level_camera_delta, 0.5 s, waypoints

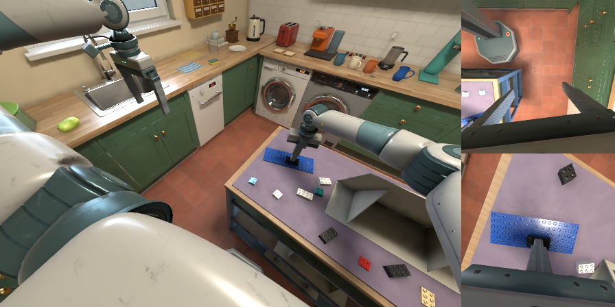R 316 615 471, 0 100 0, 94 0 -34, 0. L -288 326 496, 0 100 0, -86 0 51, 128. Base. Camera 1530, 0 78 63, 100 0 0

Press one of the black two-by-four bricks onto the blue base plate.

R500509499501500500500 L500500499 B500500500
